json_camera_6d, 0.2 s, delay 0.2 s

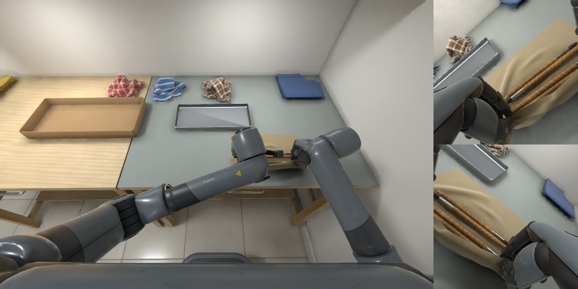R 292 66 674, 0 73 69, 0 -69 73, 0, tips 18 46 121, 24 58 125, 6 54 123, -14 43 57. L 96 67 675, 0 73 68, 0 68 -73, 0, tips 18 -45 120, 24 -58 125, 6 -54 122, -14 -43 56. Base. Head 0 54. Camera 629, 0 -58 -81
{"right": {"position": [0.292, 0.066, 0.674], "rotation": [-1.000, -0.004, 0.002, 0.004, -0.686, 0.728], "gripper": 0.000, "thumb": [0.018, 0.046, 0.121], "index": [0.024, 0.058, 0.125], "middle": [0.006, 0.054, 0.123], "ring": [-0.014, 0.043, 0.057]}, "left": {"position": [0.096, 0.067, 0.675], "rotation": [1.000, 0.000, 0.000, 0.000, 0.684, -0.729], "gripper": 0.000, "thumb": [0.018, -0.045, 0.120], "index": [0.024, -0.058, 0.125], "middle": [0.006, -0.054, 0.122], "ring": [-0.014, -0.043, 0.056]}, "base": [0.000, 0.000, 0.000], "head": [0.000, 0.949]}

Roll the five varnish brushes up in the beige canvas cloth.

{"right": {"position": [0.292, 0.054, 0.681], "rotation": [-1.000, -0.004, 0.002, 0.003, -0.613, 0.790], "gripper": 0.000, "thumb": [0.022, 0.073, 0.106], "index": [0.022, 0.039, 0.116], "middle": [0.006, 0.040, 0.116], "ring": [-0.013, 0.043, 0.056]}, "left": {"position": [0.096, 0.055, 0.680], "rotation": [1.000, 0.001, 0.000, -0.001, 0.609, -0.793], "gripper": 0.000, "thumb": [0.022, -0.071, 0.106], "index": [0.023, -0.039, 0.116], "middle": [0.006, -0.043, 0.116], "ring": [-0.013, -0.043, 0.056]}, "base": [0.000, 0.000, 0.000], "head": [0.000, 0.950]}
